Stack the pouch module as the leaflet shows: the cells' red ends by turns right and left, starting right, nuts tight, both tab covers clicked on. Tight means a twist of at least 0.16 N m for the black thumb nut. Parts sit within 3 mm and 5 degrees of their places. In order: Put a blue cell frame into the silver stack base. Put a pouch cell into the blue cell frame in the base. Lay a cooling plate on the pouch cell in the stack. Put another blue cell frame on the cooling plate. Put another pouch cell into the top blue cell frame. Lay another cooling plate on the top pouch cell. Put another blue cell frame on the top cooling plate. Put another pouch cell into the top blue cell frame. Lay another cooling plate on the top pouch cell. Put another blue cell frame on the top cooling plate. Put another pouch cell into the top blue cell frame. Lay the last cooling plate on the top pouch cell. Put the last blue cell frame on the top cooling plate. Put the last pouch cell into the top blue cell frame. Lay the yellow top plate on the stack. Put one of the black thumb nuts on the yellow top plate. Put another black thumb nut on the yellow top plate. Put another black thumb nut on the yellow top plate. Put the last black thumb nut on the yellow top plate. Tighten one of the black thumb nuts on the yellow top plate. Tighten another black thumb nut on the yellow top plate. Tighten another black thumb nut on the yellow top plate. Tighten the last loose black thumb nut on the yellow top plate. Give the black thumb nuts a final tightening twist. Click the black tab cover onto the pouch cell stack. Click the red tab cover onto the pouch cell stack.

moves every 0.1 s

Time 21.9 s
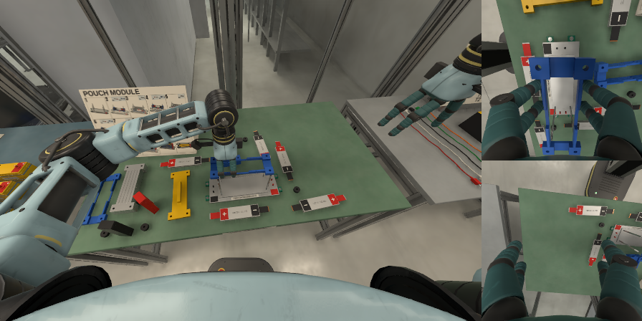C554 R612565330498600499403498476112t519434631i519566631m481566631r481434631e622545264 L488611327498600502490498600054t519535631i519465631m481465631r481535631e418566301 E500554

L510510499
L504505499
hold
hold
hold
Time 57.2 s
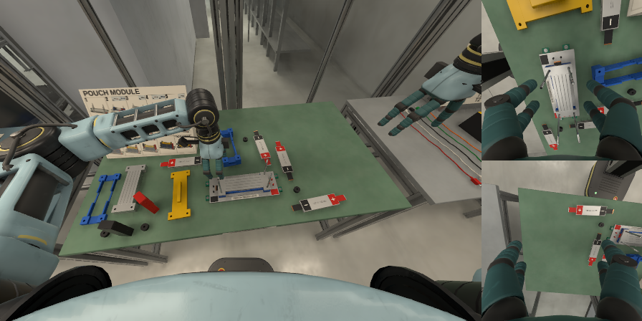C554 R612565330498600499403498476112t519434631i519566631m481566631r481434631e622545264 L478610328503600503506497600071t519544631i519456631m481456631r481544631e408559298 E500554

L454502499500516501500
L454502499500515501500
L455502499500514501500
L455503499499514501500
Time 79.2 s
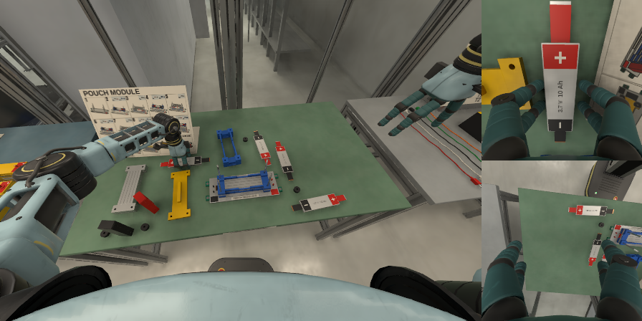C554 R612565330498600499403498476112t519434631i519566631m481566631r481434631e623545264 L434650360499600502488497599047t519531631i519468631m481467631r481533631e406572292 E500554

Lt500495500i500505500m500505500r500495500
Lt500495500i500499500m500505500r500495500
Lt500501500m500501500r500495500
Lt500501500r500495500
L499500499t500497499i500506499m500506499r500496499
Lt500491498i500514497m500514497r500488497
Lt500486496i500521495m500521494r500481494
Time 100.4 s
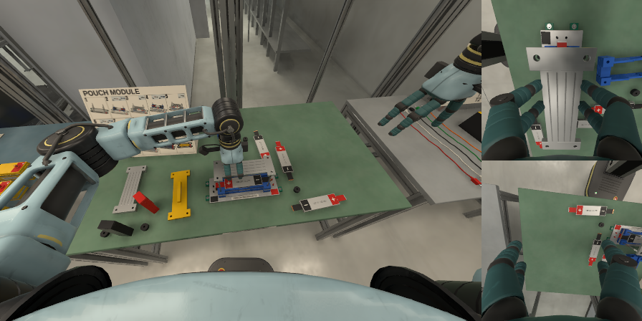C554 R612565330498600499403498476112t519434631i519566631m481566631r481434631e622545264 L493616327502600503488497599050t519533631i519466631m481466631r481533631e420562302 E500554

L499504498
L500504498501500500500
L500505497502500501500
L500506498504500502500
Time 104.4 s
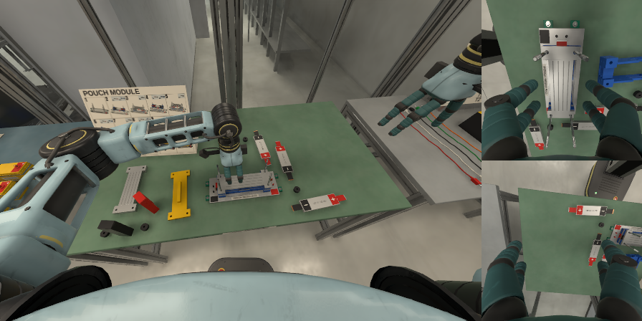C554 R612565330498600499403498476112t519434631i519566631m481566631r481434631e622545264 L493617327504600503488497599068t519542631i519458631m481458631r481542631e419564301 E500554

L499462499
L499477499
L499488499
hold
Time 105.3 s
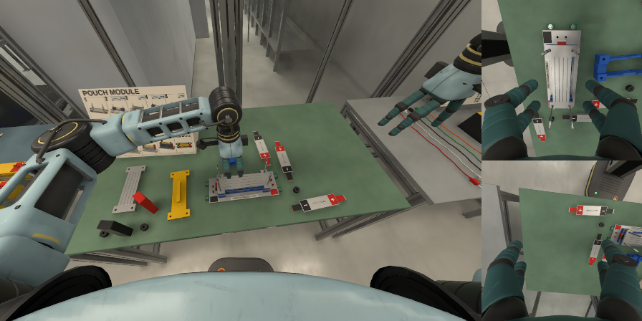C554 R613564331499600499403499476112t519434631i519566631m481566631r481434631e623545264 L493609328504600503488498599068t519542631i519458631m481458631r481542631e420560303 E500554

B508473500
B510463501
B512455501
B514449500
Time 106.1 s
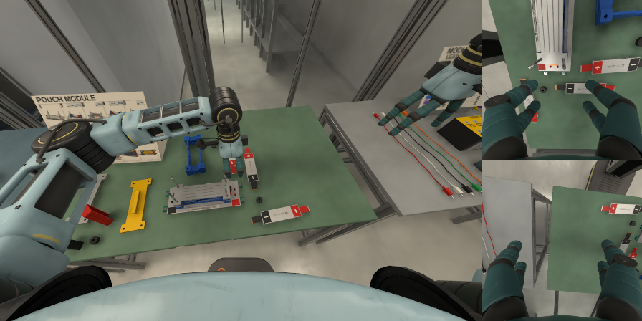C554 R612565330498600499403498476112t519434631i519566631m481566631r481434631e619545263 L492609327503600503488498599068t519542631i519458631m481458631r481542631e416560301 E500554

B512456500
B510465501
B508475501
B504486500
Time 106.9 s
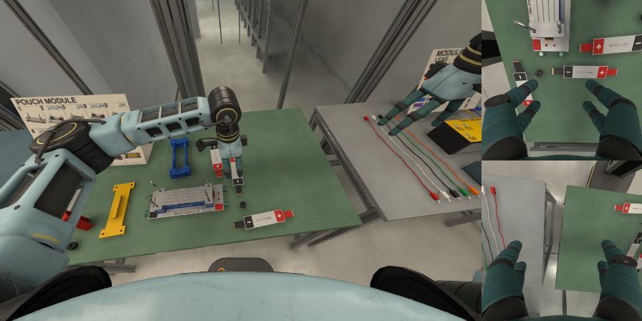C554 R612565330499600499403498476112t519434631i519566631m481566631r481434631e623545264 L493609327504600503488498599068t519542631i519458631m481458631r481542631e420560302 E500554

hold
hold
hold
hold
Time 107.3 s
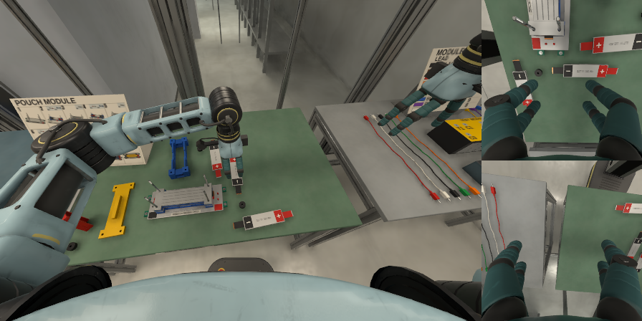C554 R612565330498600499403498476112t519434631i519566631m481566631r481434631e622545264 L492609327503600503488498599068t519542631i519458631m481458631r481542631e419560302 E500554

L493500501500496500500t500502500i500498500m500498500r500502500
L487500504500491500500
L476500509500482500500
L467500512500475501500
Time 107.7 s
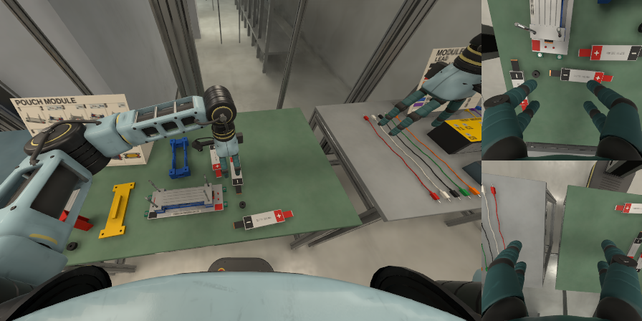C554 R612565330498600499403498476112t519434631i519566631m481566631r481434631e622545264 L488609329503600503476498597071t519544631i519456631m481457631r481544631e417560301 E500554

L462500514500472501500
L461500515500471501500
L462500514500472501500
L462500514500472501500
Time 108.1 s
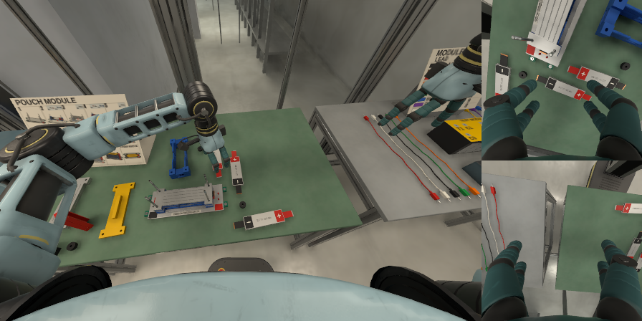C554 R612565330498600499403498476112t519434631i519566631m481566631r481434631e623545264 L476609334501600503446498584071t519544631i519456631m481456631r481544631e409560298 E500554

L462502513500473501500
L462504513500473501500
L463507513500473501500
L465510513500474501500
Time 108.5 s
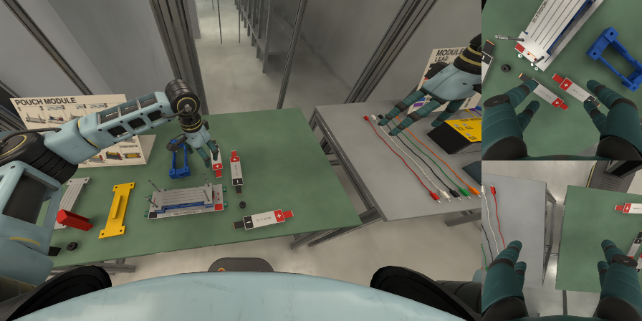C554 R612565330498600499403498476112t519434631i519566631m481566631r481434631e622545264 L464611338499600503423497564071t519544631i519456631m481456631r481544631e402560294 E500554

L466513513499474500500
L466516513499475500500
L467517513499475500500
L468518514500476501500
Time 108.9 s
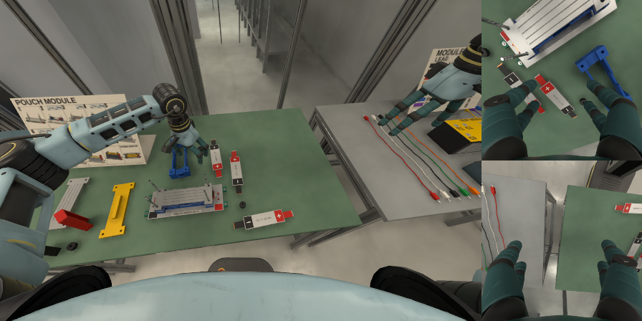C554 R612565330498600499403498476112t519434631i519566631m481566631r481434631e623545264 L454616342499600501408498539071t519544631i519456631m481456631r481544631e398562290 E500554

L468518513500476501500
L469518513500476501500
L468518512500475500500
L466519512500474500500
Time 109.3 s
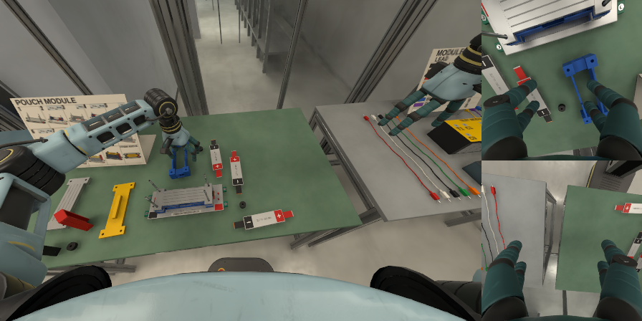C554 R612565330498600499403498476112t519434631i519566631m481566631r481434631e623545264 L444622347498600500401498512071t519544631i519456631m481456631r481544631e396563288 E500554

L466518513500475500500
L468519514500476501500
L472521512500479501500
L476523510500482501500
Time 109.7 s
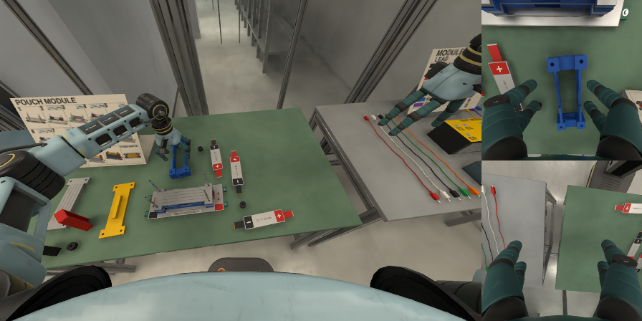C554 R612565330498600499403498476112t519434631i519566631m481566631r481434631e623545264 L434629351498600499401497486072t519544631i519456631m481456631r481544631e396565287 E500554

L483518505500488500500
hold
hold
hold
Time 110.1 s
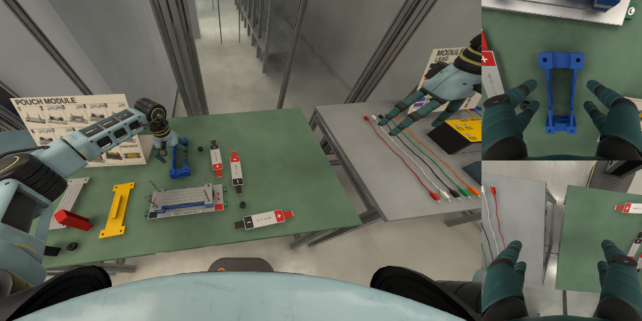C554 R612565330498600499403498476112t519434631i519566631m481566631r481434631e623545264 L431632352498600498402497478072t519544631i519456631m481456631r481544631e396567287 E500554

hold
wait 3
L501500499
hold
hold
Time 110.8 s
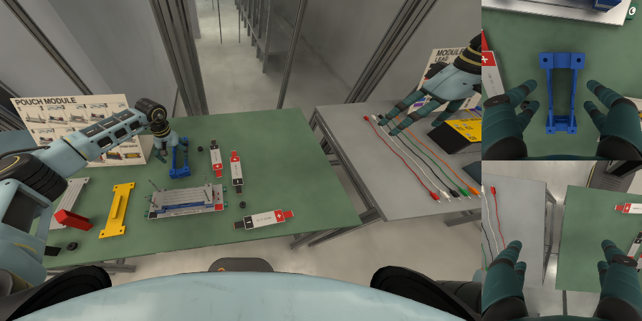C554 R612565330498600499403498476112t519434631i519566631m481566631r481434631e623545264 L431633352498600498402497478072t519544631i519456631m481456631r481544631e396567287 E500554

hold
L499499499
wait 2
L500507498
L500515498
L500523498
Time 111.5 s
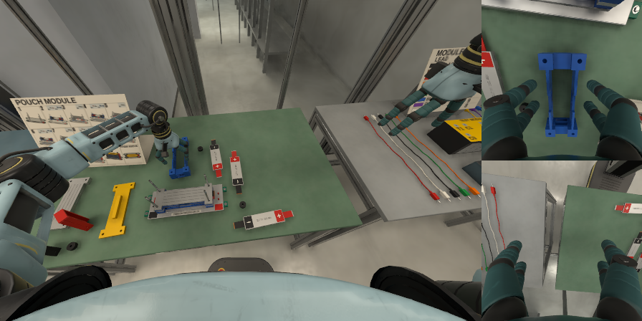C554 R612565330498600499403498476112t519434631i519566631m481566631r481434631e623545264 L432635352498600498402498478072t519544631i519456631m481456631r481544631e396567287 E500554

L499527498
L499525498
L499520497
L499512498501500500500
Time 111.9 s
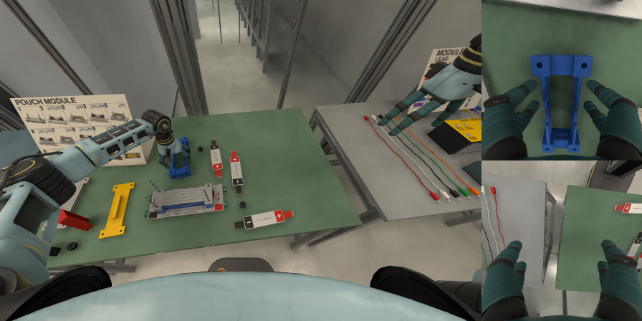C554 R612565330498600499403498476112t519434631i519566631m481566631r481434631e623545264 L431643352498600498402497478072t519544631i519456631m481456631r481544631e398570287 E500554

hold
hold
Lt500495500i500506500m500506500r500495500
L500500499
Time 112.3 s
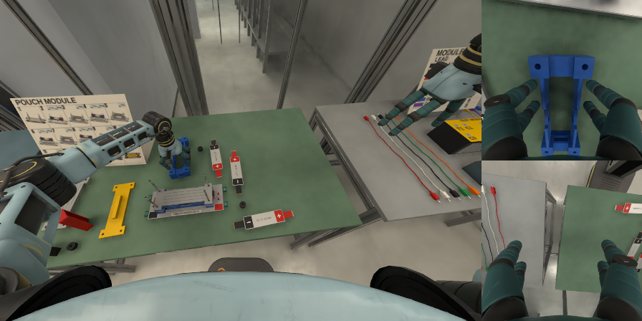C554 R612565330498600499403498476112t519434631i519566631m481566631r481434631e623545264 L431644352498600499402497478067t519542631i519458631m481459631r481542631e398571286 E500554

Lt500495500i500506500r500495500
Lt500495500i500505500m500505500r500495500
Lt500495500i500505500m500505500r500495500
Lt500495500i500505500m500505500r500495500
Lt500501500i500500501m500500501r500499500
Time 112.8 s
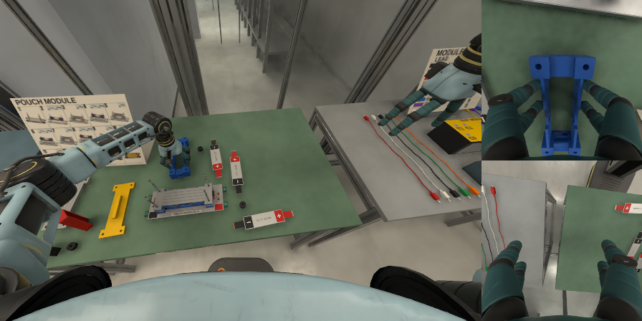C554 R612565330498600499403498476112t519434631i519566631m481566631r481434631e623545264 L431644352498600499402497478056t519536631i519464631m481464631r481536631e398571286 E500554

Lt500495499i500508499m500508499r500492499
Lt500490499i500516498m500516498r500485498
Lt500485498i500522496m500522496r500479496
Lr500479496
hold
Lt500487498
L499492498500501500500
L499479496500503500500
L500468492500508500500
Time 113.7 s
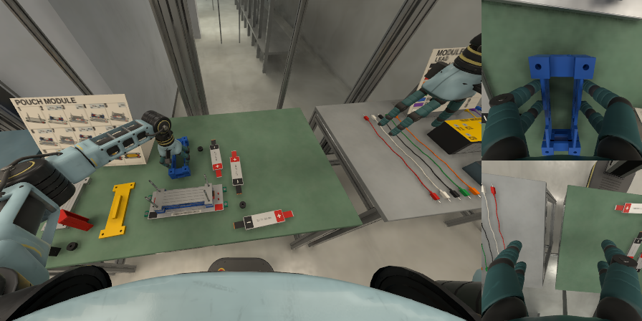C554 R612565330498600499403498476112t519434631i519566631m481566631r481434631e623545264 L431642352498600499402497479054t519535631i519465631m481465631r481535631e397570286 E500554

L501462487500514500500
L503462483500520500500
L503464479500525500500
L503466476500526500500
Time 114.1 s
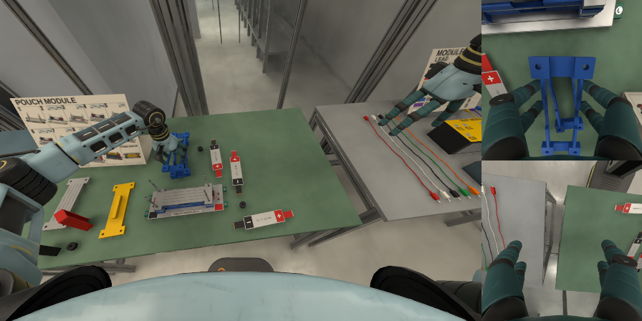C554 R612565330498600499403498476112t519434631i519566631m481566631r481434631e623545264 L432630347497600500400497498054t519535631i519465631m481465631r481535631e392566283 E500554

L503468475499527500500e486484489
L502469475499526500500
L502470475499526500500
L502472475499526500500
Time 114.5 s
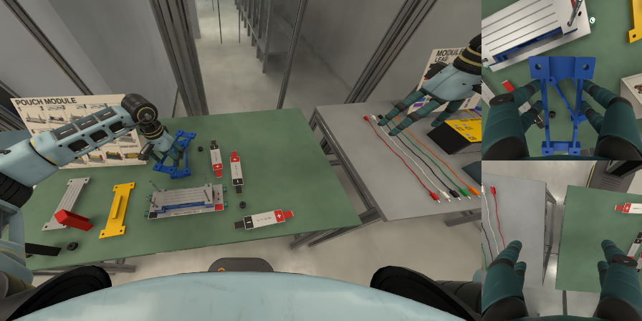C554 R612565330498600499403498476112t519434631i519566631m481566631r481434631e623545264 L433620340497600501404497528054t519535631i519465631m481465631r481535631e387561279 E500554

L501474475499526500500
L501478474499528500500
L502483471499532500500
L503489468499535500500
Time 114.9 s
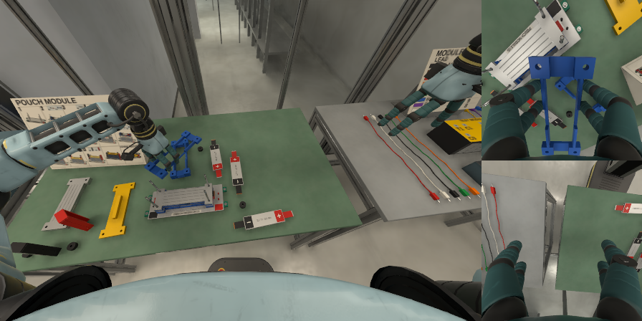C554 R612565330498600499403498476112t519434631i519566631m481566631r481434631e623545264 L433613332497600502417497556054t519535631i519465631m481465631r481535631e384558275 E500554

L503493466499536500500
L503496465499537500500
L502497465499537500500
L502497465499537500500
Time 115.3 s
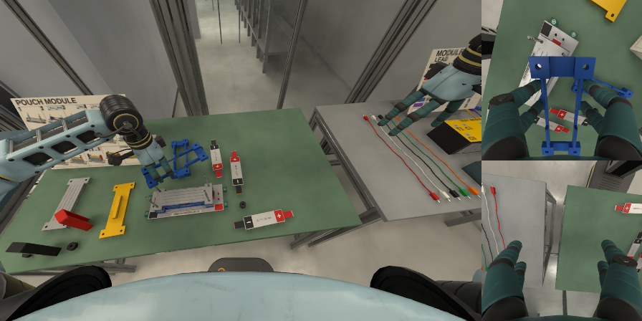C554 R612565331498600499403498476112t519434631i519566631m481566631r481434631e623545264 L434611322498600502447497585054t519535631i519465631m481465631r481535631e380556269 E500554

L502497465500537500500
L502501469500532500500
L501507477499524499500
L500510485499515499500
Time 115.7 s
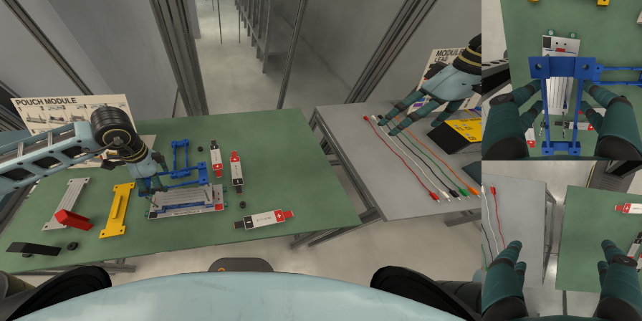C554 R612565331498600499403498476112t519434631i519566631m481566631r481434631e623545264 L434611313499600503481497598054t519535631i519465631m481465631r481535631e377555263 E500554

L500508492
hold
hold
hold
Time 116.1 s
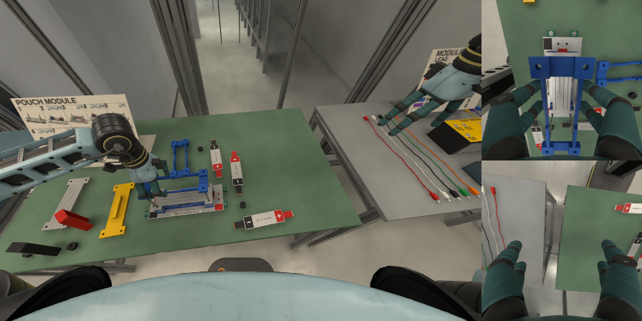C554 R612565331498600499403498476112t519434631i519566631m481566631r481434631e623545264 L434613311499600502488498599054t519535631i519465631m481465631r481535631e377555261 E500554

hold
L500501499
L500502499
L500504499
L500505499
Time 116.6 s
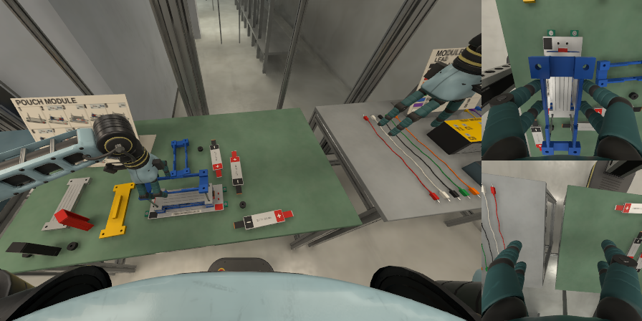C554 R612565331498600499403498476112t519434631i519566631m481566631r481434631e623545264 L435614311499600502488498599054t519535631i519465631m481465631r481535631e377556262 E500554

L500505499
L500505499
L500505500
L500506500501501500500
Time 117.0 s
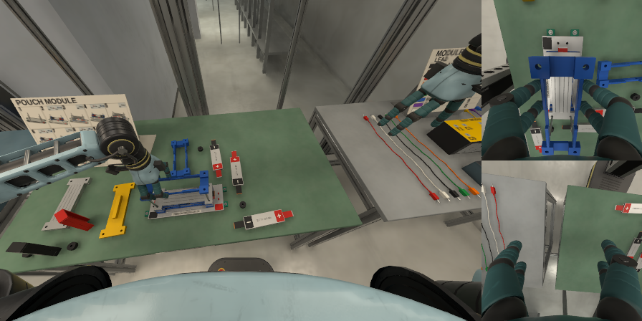C554 R612565331498600499403498476112t519434631i519566631m481566631r481434631e623545264 L435616311499600502488498599054t519535631i519465631m481465631r481535631e377556262 E500554

L500506499502501501500
L500506499503500502500
L501506498503500502500
L501506498
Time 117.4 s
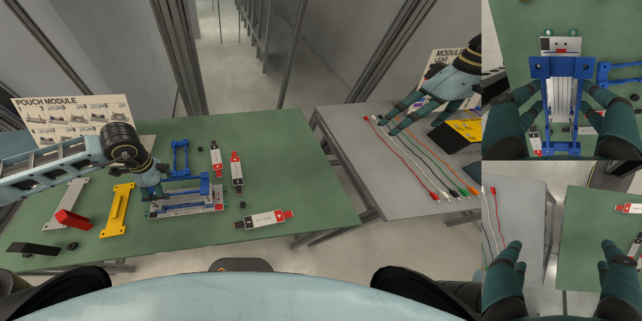C554 R612565331498600499403498476112t519434631i519566631m481566631r481434631e623545264 L435618311498600505488495599054t519535631i519465631m481465631r481535631e377557262 E500554

L501507498
L500507499
L500508500
L500507499
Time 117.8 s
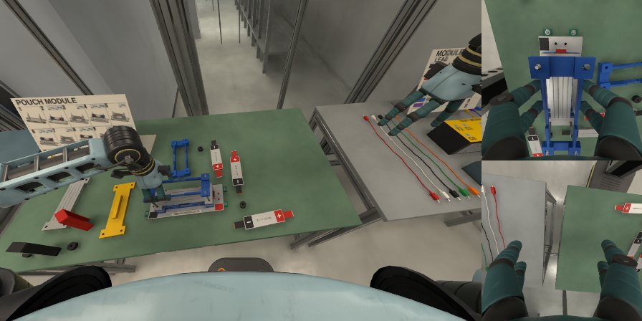C554 R612565331498600499403498476112t519434631i519566631m481566631r481434631e623545264 L435621311497600505489494599054t519535631i519465631m481465631r481535631e377557262 E500554

L500506499
L500505499
hold
hold
